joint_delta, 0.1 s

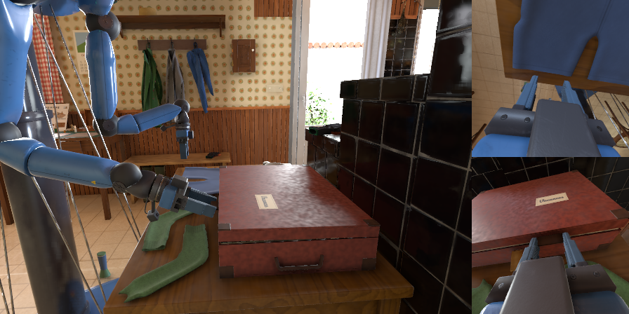R joints 4 -25 103 20 -11 -21, 465 -228 101, 92 0 -39, 0 -100 0, 50. L joints 31 -11 117 0 -106 -31, 321 359 101, 0 0 -100, 0 -100 0, 50. Torso joints 712. Base. Camera 502 -858 388, 5 97 -24, 100 -6 -2

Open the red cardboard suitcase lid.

R498496513483497517490 L500499501500500500500 B500500500
